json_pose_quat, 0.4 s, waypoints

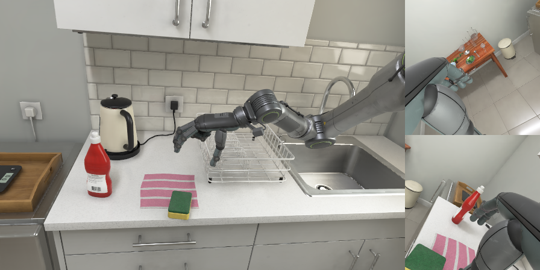R 552 -449 191, 34 -7 -94, 92 -17 35, 100, tips 18 -4 148, 28 113 149, 8 116 149, -12 48 79, -26 47 71. L 447 406 617, 0 0 -100, -100 0 0, 114, tips 18 13 147, 25 -124 148, 5 -124 149, -15 -125 145, -33 -123 122. Camera 668 255 603, -16 -88 -44, -99 14 9
{"right": {"position": [0.552, -0.449, 0.191], "rotation": [0.139, 0.758, 0.629, 0.108], "gripper": 0.100, "thumb": [0.018, -0.004, 0.148], "index": [0.028, 0.113, 0.149], "middle": [0.008, 0.116, 0.149], "ring": [-0.012, 0.048, 0.079], "little": [-0.026, 0.047, 0.071]}, "left": {"position": [0.447, 0.406, 0.617], "rotation": [0.000, 0.707, -0.707, -0.001], "gripper": 0.114, "thumb": [0.018, 0.013, 0.147], "index": [0.025, -0.124, 0.148], "middle": [0.005, -0.124, 0.149], "ring": [-0.015, -0.125, 0.145], "little": [-0.033, -0.123, 0.122]}}

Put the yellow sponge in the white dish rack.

{"right": {"position": [0.573, -0.405, 0.130], "rotation": [0.128, 0.758, 0.631, 0.106], "gripper": 0.090, "thumb": [0.018, 0.001, 0.149], "index": [0.028, 0.110, 0.149], "middle": [0.008, 0.111, 0.149], "ring": [-0.012, 0.048, 0.078], "little": [-0.025, 0.047, 0.071]}, "left": {"position": [0.446, 0.407, 0.618]}}
